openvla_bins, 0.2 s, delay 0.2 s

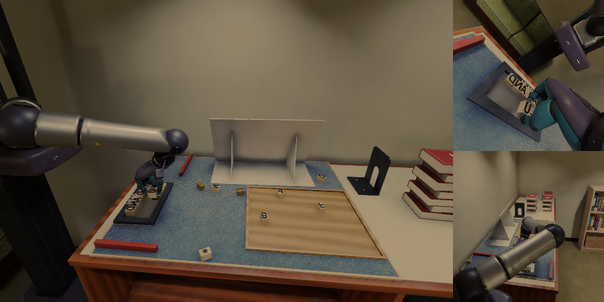R -260 141 799, 2 78 62, -100 -3 7, 14, tips 15 26 124, 15 65 125, 7 45 63, -10 42 56, -22 42 51. Base. Camera 544, -1 -90 -44

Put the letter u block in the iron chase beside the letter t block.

128 134 131 133 130 129 0 128 128 128 128 128 128 128 128 128 128 128 128 128 128 128 128 128 128
